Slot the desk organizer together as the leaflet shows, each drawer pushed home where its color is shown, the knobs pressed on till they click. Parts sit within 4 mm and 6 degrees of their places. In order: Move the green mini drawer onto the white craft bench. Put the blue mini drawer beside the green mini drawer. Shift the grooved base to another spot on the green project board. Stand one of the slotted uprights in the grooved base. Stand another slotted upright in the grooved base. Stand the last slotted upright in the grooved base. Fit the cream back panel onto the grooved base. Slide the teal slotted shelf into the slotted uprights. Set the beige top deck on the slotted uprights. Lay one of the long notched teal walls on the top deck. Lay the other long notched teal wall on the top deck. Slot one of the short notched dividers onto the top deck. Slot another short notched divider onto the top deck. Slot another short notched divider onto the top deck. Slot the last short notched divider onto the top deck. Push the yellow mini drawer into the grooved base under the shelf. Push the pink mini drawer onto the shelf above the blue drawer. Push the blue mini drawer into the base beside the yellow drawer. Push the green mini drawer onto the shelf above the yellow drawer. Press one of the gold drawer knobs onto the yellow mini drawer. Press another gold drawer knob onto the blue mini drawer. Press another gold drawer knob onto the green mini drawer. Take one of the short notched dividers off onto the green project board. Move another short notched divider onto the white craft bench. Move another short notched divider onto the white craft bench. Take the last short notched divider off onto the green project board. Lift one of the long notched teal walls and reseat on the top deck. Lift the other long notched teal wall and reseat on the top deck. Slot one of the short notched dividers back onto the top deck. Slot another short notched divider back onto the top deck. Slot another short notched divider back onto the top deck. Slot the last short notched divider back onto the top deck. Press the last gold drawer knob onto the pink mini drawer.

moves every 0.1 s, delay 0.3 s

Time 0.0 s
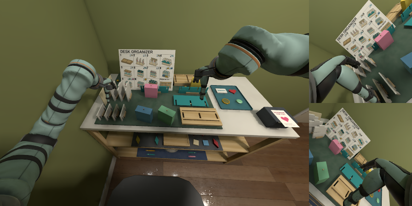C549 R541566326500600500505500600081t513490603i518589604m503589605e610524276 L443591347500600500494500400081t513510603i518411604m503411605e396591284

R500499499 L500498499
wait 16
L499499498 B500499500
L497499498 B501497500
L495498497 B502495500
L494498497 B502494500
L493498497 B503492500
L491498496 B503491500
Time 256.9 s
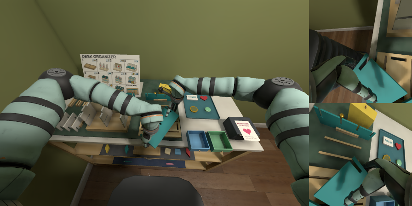C549 R521623337465584458554554565080t512493604i518586605m503586606e583551300 L494623304535584541554446565080t512507604i518415605m504415605e428548311

R504497484499512500500i499493501 L495497501500512500500i500507502
R504497485499511500500 L494497501500512499500
R503497485499511500500 L495497501501512499500
R502497485499511500500 L496497502501512500500
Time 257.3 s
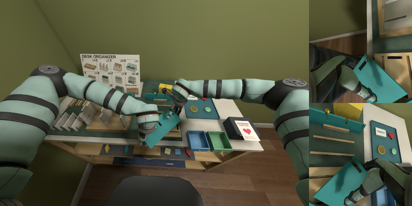C549 R523622331459584466564554554080t512493604i519585605m504586606e588550298 L491623304541584534565446554079t512507604i518415605m504415605e425545310

R503496484500511500500i500494502 L496496502500512500500
R503497483500512500500m500500499 L496496502500512500500
R502498484499512501500 L497497502500512500500i499508502
R501497485499511501500 L497498502501512499500
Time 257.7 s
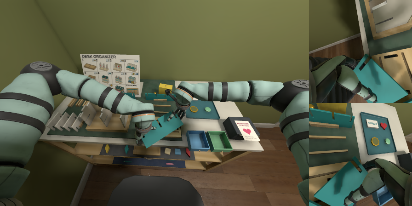C549 R525621326453584473573554542080t512493604i518585605m503586606e592550296 L489622305547584526573446542080t512507604i518414605m504415605e423543310

R501497484500511500500 L498497502501512499500
R500497483500512500500i499492502 L498496502500512500500i500509502
R500497483499512500500m500499500 L498497502500512500500
R500497484499511500500 L499497502500512499500
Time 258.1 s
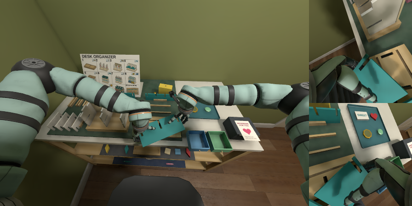C549 R526620320449584482579554529081t512493604i518586605m504586605e595551293 L487621306551584518579446528080t512507604i517414605m504415605e420540309

R499497484500511500500 L499497502500512499500
R498497484500511501500i500491502 L499496503501512500500i500507501
R498497484500511501500m500499501 L500496503501512500500
R498497484500511500500 L501497502500511500500i500506501
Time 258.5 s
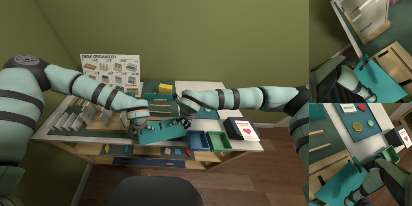C549 R527620314447584491583554514080t512493604i517586605m504586605e598551292 L486620307553584508583446514079t512507604i518415606m504415605e419538308

R498497486499510500500 L501498501500510499500
R498498490499507501500 L501498501500508499500i500506502
R498499492500505501500m500500499 L501497500500505500500
Ri501494502 L501498500500503500500
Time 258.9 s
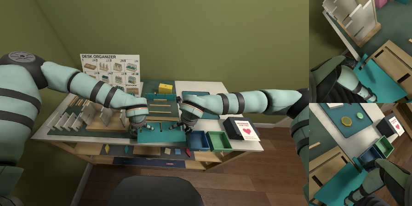C549 R527619308446584500584554500079t512493604i517585605m504585606e599552291 L485620308554584499584446500079t512507604i518415605m504415605e419536308

R498498498500501500500 L501499499
hold
Rm500500501
hold
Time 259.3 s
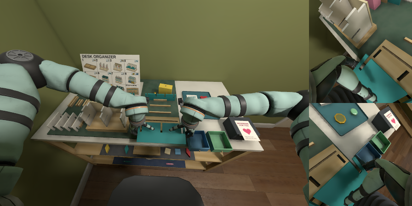C549 R527619305446584503584554494080t512493604i518586605m504585605e600554290 L485619308554584496584446494080t512507604i518414605m504415605e419535308

Ri499493502
B500501500
B499503500
Li500508502 B499505500
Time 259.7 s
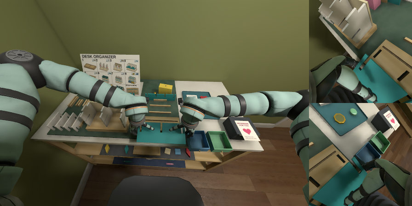C549 R527619305446584503584554494080t512493604i518585605m504586606e600553290 L485619308554584496584446494080t512507604i518414605m504414605e419535308

B499506500
B498507500
Ri500493501 Li499509502 B498508500
B498509500
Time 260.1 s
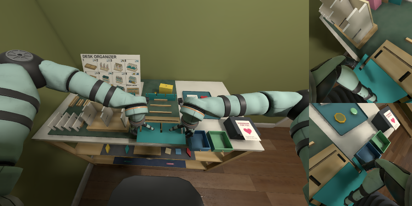C549 R527619305446584503584554494080t512493604i518586605m504586606e600553290 L485619308553584496584446494080t512507604i518414605m504414605e418535308

Ri500493501 B498509500
Li500509502 B498510500
Ri500494500 B498510499
Ri500495500 B498510499
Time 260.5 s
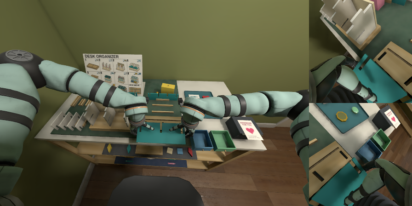C549 R527619305446584503584554494079t512493604i518585606m504586606e600553291 L485619308553584496584446494080t512507604i517414605m504414605e419535308

Ri500495500 B498509500
Ri500497499 B498508500
Ri500498499 B499508500
Ri500498499 Li500509502 B499507500
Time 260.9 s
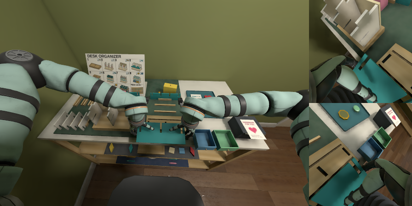C549 R527619305446584503584554494079t512493604i518584606m504586606e600553290 L485619308553584496584446494080t512507604i517414605m504414605e419535308

Ri500499500 Li500507502 B499505500
Ri500497501 Li500505501 B499504500
Rm500499499
Ri500496502 Li500505501
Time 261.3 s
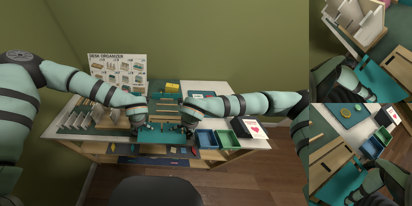C549 R527619305446584503584554494080t512493604i518586604m504586606e600553291 L485619308554584496584446494078t512507604i518418606m504414605e419535308

Ri500494502 Li500503501 B500501500
Ri500493503 Li500501500
Ri500491503 B499502500
Ri500491503m500498501 Li500501500 B499504500
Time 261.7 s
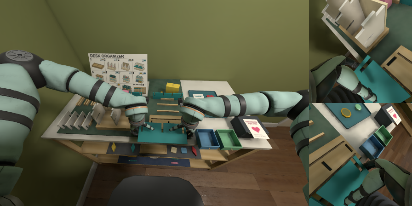C549 R527619305446584503584554494081t512493604i518590603m504586605e600553291 L485619308554584496584446494077t512507604i518419607m504414605e419535308

Ri500489503 Li500501500 B499505500
Ri500489503 Li500501499 B499506500
Ri500489503 Li500501499 B498507500
Ri500489503 Li501501499 B498507500
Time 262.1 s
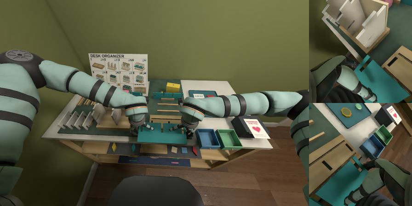C549 R527619305446584503584554494081t512493604i518589604m504586605e600553290 L485619308553584496584446494078t512507604i518417606m504414605e418535308

Li501502499 B499508500
Li501501499 B499509500
Ri500491502m499500500 Li500502499 B498509500
Rm500501500 B497509500
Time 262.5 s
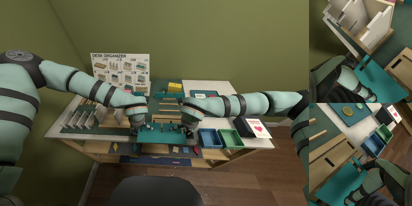C549 R527619305446584503584554494080t512493604i518587605m504585605e600553290 L485619308553584496584446494080t512507604i518414605m504414605e419535308

Ri500495501 Li499503501 B498510500
Ri500497501 Li499505502 B498510500
Ri500498500 B498510499
B498511499
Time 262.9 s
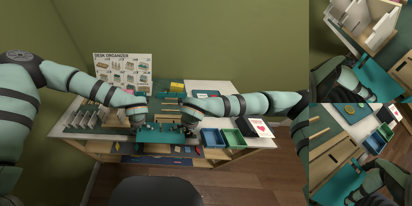C549 R527619305446584503584554494077t512493604i518581607m503585606e600553290 L485619308554584495584446494081t512507604i518412603m504414605e419535307

Ri499497500 Li500506502 B498511500
Li500507503 B498510500
Ri500499500 Li500508503 B498509500
Ri500500499 Li500509503 B498509500
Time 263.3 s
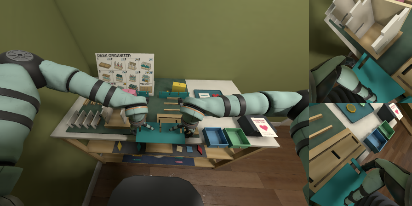C549 R527619305446584503584554494078t512493604i518582606m504585606e600553290 L485619308554584496584446494081t512507604i518411604m504414605e419535308

Ri500500499 Li500511503m499501500 B498509500
Ri500499499 Li500511503 B498508500
Ri500499499 Li500511503 B498507500
Ri501500499 Lm500501500 B498506500
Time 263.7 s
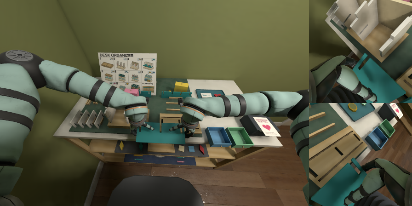C549 R527619305446584503584554494079t512493604i517584606m504585606e600553291 L485619308554584496584446494081t512507604i518411604m504414605e419535308

Ri501500498 Li500510503 B499506500
Ri501501498 B499505500
Lm500499500 B499504500
hold
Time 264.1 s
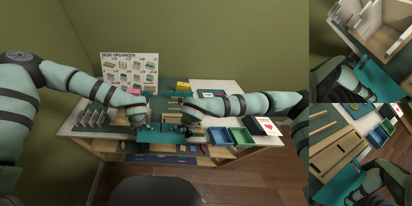C549 R527619305446584503584554494080t512493604i518587605m504585606e600553290 L485619308554584496584446494080t512507604i518414605m503415605e419535308

Ri500497501m500499500 Li499504501 B500501500
Ri500496502 Li499503500
Ri500495503m500498500 Li500502500 B500501500
Ri500493503 Li500501500
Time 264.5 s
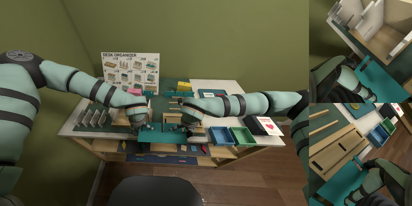C549 R527619305446584503584554494081t512493604i518589602m504587605e600553291 L485619308554584496584446494077t512507604i518419607m503414605e419535308

Ri499491503 Li500500499 B499502500
Ri499490503 Li500499499 B499504500
Ri499490503 Li500498499 B499504500
Ri500490503 Li501499499 B499505500
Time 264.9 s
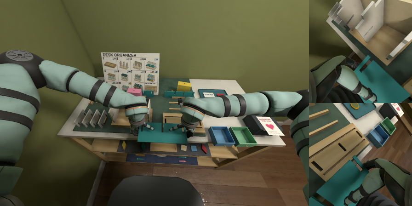C549 R527619305446584503584554494081t512493604i518591603m504586605e600553290 L485619308554584496584446494077t512507604i517419607m503414605e418535308

Ri500490503 Li501499499 B499506500
Li501500499 B499506499
Ri500490503 Li500500498 B499507500
Rm499499500 Li500500498 B498508500
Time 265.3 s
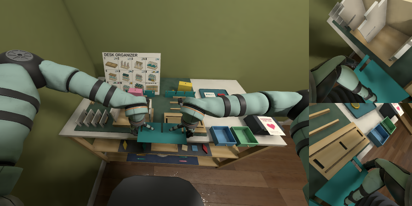C549 R527619305446584503584554494081t512493604i518587604m504585605e600553291 L485619308554584496584446494079t512507604i518415606m503414605e419535308

Li500500498 B498508500
Rm500501500 Li500501500m501501500 B498509500
Ri500497501 Li500504501 B498510500
Ri501500500 Li500503502 B498510500
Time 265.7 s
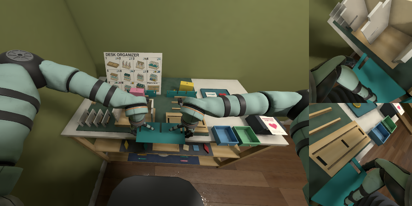C549 R527619305446584503584554494078t512493604i518582606m503585605e600553290 L485619308554584495584446494081t512507604i518412603m503414605e419535307

Ri500504499 Li500501502 B498510500
Ri500507498 B498510500
Ri500507498 B498510499
B498510499
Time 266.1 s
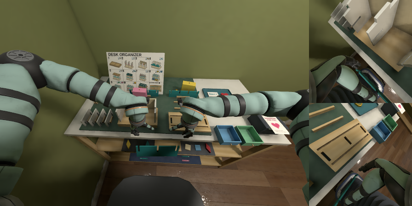C549 R527619306446584503584554494076t512493604i518578607m503586605e600554291 L485619308554584495584446494080t512507604i518415604m504414605e419535308

B497510500
B497511500
B498510500
B498510500
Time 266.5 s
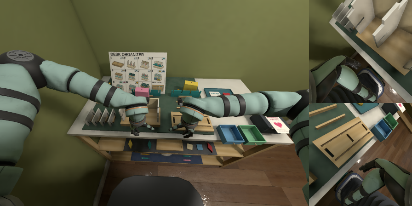C549 R527619306446584503584555494078t512493604i518582606m503586605e600554291 L485619308554584495584446494080t512507604i518414605m504414605e419535308

B498510500
B498509500
B498508500
B498508500
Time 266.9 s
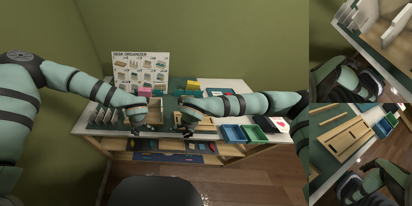C549 R527619306446584503584554494078t512493604i518582606m503586605e600554291 L485619308554584495584446494080t512507604i518414605m504414605e419535308

B499507500
B499507500
B499506500
B499505500
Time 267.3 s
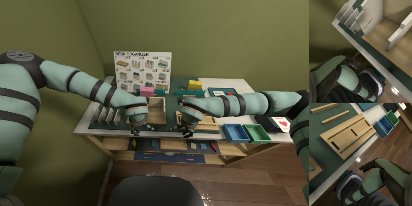C549 R527619306446584503584554494078t512493604i518582606m503586605e600554291 L485619308554584495584446494080t512507604i518414605m504414605e419535308

B499504500
B499504500
hold
B500502500
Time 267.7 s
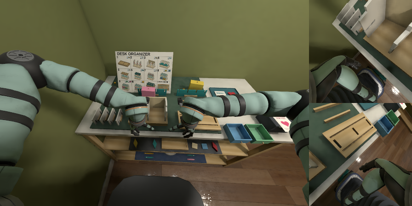C549 R527619306446584503584554494078t512493604i518582606m503586605e600554291 L485619308554584495584446494080t512507604i518414605m504414605e419535308

hold
hold
hold
hold
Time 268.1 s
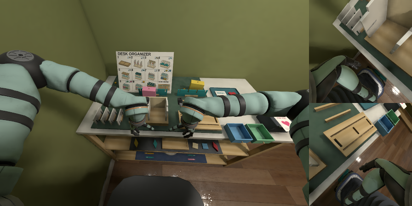C549 R527619306446584503584554494078t512493604i518582606m503586605e600554291 L485619308554584495584446494080t512507604i518414605m504414605e419535308

R502500497500501499500t500501500 L500496499t500499500i500499500
R505502495499503499500t500502500i500503499m500497500 L499493501t500498500i500501500m500503500
R509506491498506498500t500503501i500504499m500499500 L499488502t500497501i500501500m500501500
R514509487498508497500t500507501i500501500m500498500 L500482503t500493502i500503501m500503501
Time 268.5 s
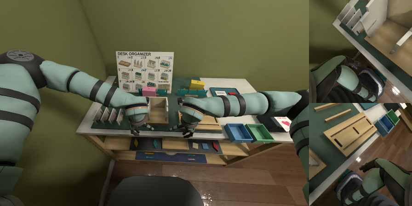C549 R527619305446584503584554494078t512493604i518582606m503586605e599554291 L485619308554584495584446494080t512507604i518414605m504414605e419535308

R520511483498510496500t500503500i500500499m500496500 L500477505t500497500i500500499m500504500
R523513480497512496500t500502499i500496499m500495500 L500474506i500502499m500505500
R525516479496513495500t500501499i500499499m500495500 L501472507i500504499m500504500
R525517480496513495500t500503500i500497500m500495500 L500472508501499500500t500499499i500504498m500505500
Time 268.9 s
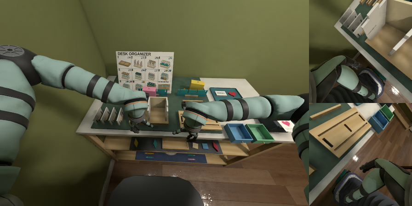C549 R532622301449586506584551484073t513498605i518583606m503584605e602555289 L485613310554584495584446494072t512502606i518419607m504417606e418532307

R524518482496514496500t500505500i500495500m500495500 L500474510503498501500t500497500m500505500
R523519485497515496500t500505500m500495500 L501476512504498501500t500496500i500500499m500505500
R521520486498514496500i500496500m500496500 L501478514504498501500t500496500i500503500m500504500
R520522486498514496500t500504500i500496500m500495500 L501479515505497502500t500496500i500505500m500505500
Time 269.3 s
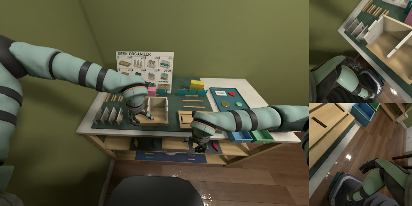C549 R543630293456589511582544465065t513501605i518579606m503577605e608559283 L485602314554584497584446494064t513501605i518425606m504423605e416525304

R519523487498515497500t500504500i500496500 L500481516507496502500t500497500
R518523487498515497500t500504500i500496500m500495500 L500483517507496502500t500496500i500505500m499504500
R517523487498515497500t500504500i500496500m500497500 L500483518507496502500
R517522487498515497500t500502500i500498500m500499500 L501482519507496502500t500496500i500504500m500504500
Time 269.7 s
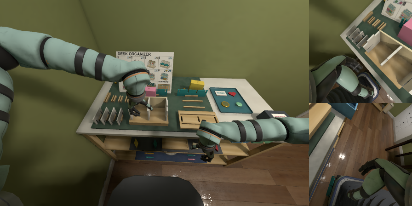C549 R553640287464592516574538445054t513506605i518573606m504572605e613564276 L486593321552585505586449494055t513496605i518428605m504429605e417519303

R516523488499515498500t500507500i500495500m500498500 L501484519507496502500t500496500
R515525489500514498500t500504500m500496500 L501487519508496502500t500496500i500503500m500503500
R513527490500514498500t500501500i500499500m500499500 L502490521508496503500t500496500
R512528492501515498500t500505499i500496499m500497499 L503492523508496503500t500496500i500503500m500503500
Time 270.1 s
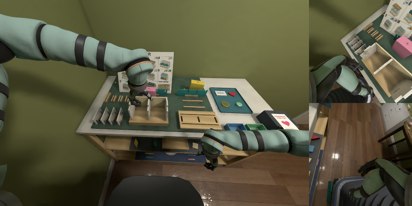C549 R561651282472594521561534428047t513510605i518569605m504568605e617569269 L486585330549586517587452494047t513492605i518433605m503433605e420514301

R511529495502515499500t500501500i500497500m500498500 L503494524509496502500t500496500m500502500
R510529497502515499500t500503500 L502495525509496502500t500496500i500503500m500502500
R509530497503515499500t500506499i500496500m500497500 L502496525509496503500t500499500
R509531497503515499500t500499500i500499500m500499500 L503496525509496503500t500497500i500502500m500502500
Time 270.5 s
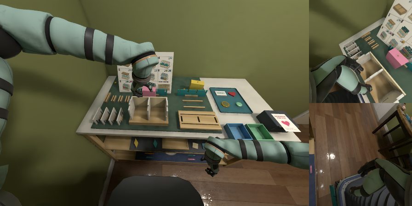C549 R567664278480594526544533416038t513515604i518565605m504565605e619576262 L488582340544585530589456494039t513487605i518436605m503436605e425512302

R509531497503514498500t500503500i500497500m500498500 L503497525509496502500t501492498i500505499m500504499
R508531498503513499500t500500501i500499500m500498500 L502498525509496502500t500499500i500501500m500501500
R506533500504512499500t500503500i500498500m500499500 L501499523508497502500t500496499i500503499m500502499
R504535500504511499500t500499500i501500500m500499500 L501499520507497502500t500502500i500498500m500499500
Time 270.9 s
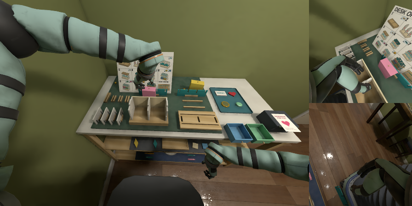C549 R571677278487594533527535410032t513518604i518562605m504563605e618584256 L489581351539582541591460494035t513485605i518438605m503437605e431512303

R500536500505510500500t500499500i500501500 L500500517507497502500t500501500
R498537500506509500500t500499500i500501500 L499500515506498501500i500498501m500499501
R497537501506507500500 L499500513505498501500
R497536501505506500500 L499500511505498501500
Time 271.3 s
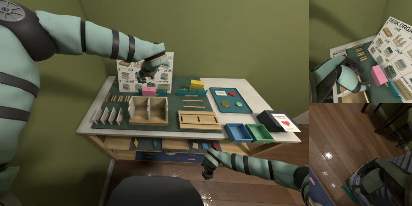C549 R574695278496592539508539408030t513518604i518560605m504561605e614594252 L490581363533578553593464495029t513481604i518440605m503439605e438514304

R498531501505505499500 L499500509505499501500
R499524501504504499500 L499501507504499501500
R499516501503502500500 L500500505
R499509501502501500500 L500499502
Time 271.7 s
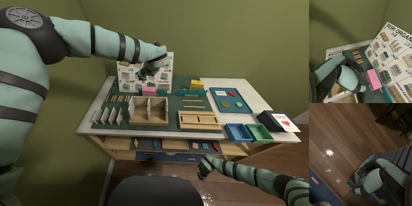C549 R574712279501589546498546411031t513518604i518561605m504561605e606605248 L491581369531574560594466495031t513482604i518439606m503439606e441517305

R500504500 L499498500501500500500
hold
hold
hold
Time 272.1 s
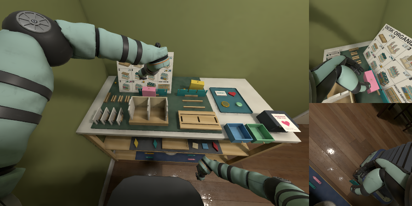C549 R574719280502587549496549413031t513518604i518561605m504561605e600611246 L491582371530573562594467494031t513482604i518439606m503439606e443518306

hold
hold
R499498500 L498499499
L497499499
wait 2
L499498498
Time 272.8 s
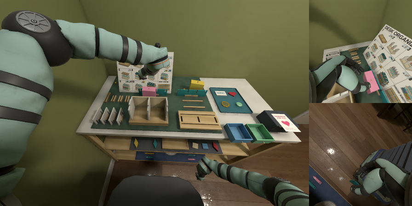C549 R574719280503587549496549413031t513518604i518561605m504561605e599611246 L491582372529572563594467494031t513482604i518439606m503439606e443518306

hold
hold
B500502500
B500504500
B500506500
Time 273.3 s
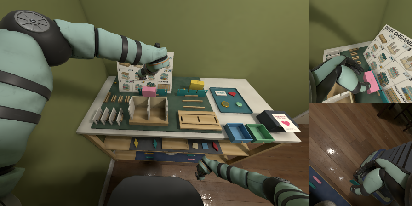C549 R574719280503587549496549413031t513518604i518561605m504561605e599611246 L490581371529572563594467494031t513482604i518439606m503439606e443518306

B500507500
R499498500 B500509500
B500511500
B500512500
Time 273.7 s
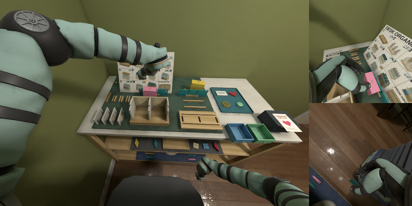C549 R573719280503587549496549413031t513518604i518561605m504561605e599611246 L490581371529572563594467494031t513482604i518439606m503439606e443518305

B500513500
B501514500
B501515500
B500516500
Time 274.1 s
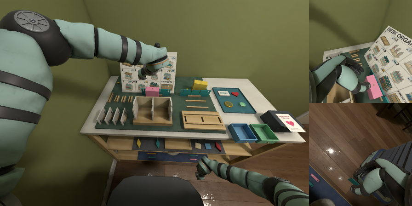C549 R574719280503587549496549413031t513518604i518561605m504561605e600611246 L490582371529572563594467494031t513482604i518439606m503439606e443518305

B500516500
B500516500
B500516500
B500515500
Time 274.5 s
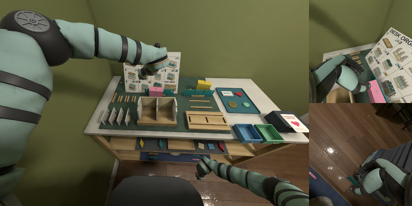C549 R574719280503587549496549413031t513518604i518561605m504561605e600611246 L490582371529572563594467494031t513482604i518439606m503439606e443518305

B500514500
B501514500
B501513500
B500512500
